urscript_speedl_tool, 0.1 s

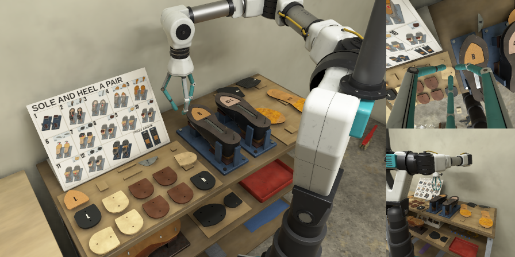R -42 644 923, 0 100 0, 98 0 -19, 28, tips 0 -20 200, 18 10 199, -18 10 199. Base. Camera 823, 0 62 78, 100 0 0

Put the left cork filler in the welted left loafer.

speedl(in_tool([-0.155, -0.032, -0.065, 0.00, 0.00, 0.00]), a=5)
rq_move(214)
set_thumb([0.000, 0.000, 0.000])
set_index([0.000, 0.000, 0.000])
set_middle([0.000, 0.000, 0.000])
set_base([0.000, 0.000, 0.00])
